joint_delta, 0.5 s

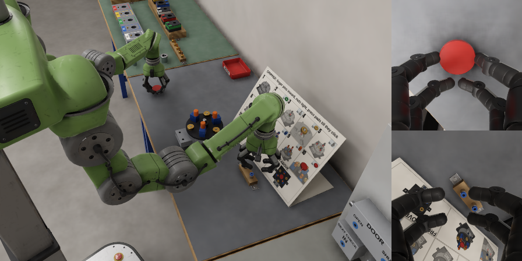R joints 10 10 44 60 119 150 -16, 554 -283 126, 0 0 -100, -56 83 0, 26, tips 19 -21 131, 18 21 131, -18 21 131, -18 -21 131. L joints 19 34 24 28 147 104 -98, 612 377 22, 0 0 -100, 69 -73 0, 40, tips 19 28 146, 18 -28 146, -18 -10 141, -18 10 141. Torso joints 801. Base. Camera -75 -721 1012, 46 55 -70, 76 -65 -1

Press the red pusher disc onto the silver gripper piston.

R500500500500500500500501t500500500i500500500m500500501r500500500 L500492516504492517492487t500497500i500506499m500486504r500514505 B500500500
